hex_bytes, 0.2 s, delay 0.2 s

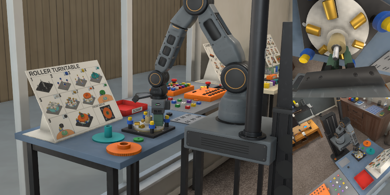R 52 459 1607, 0 100 0, 10 0 100, 17. Base. Camera 496, 0 22 98, 100 0 0

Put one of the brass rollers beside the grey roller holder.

8007FF79D800800800FEC800800800
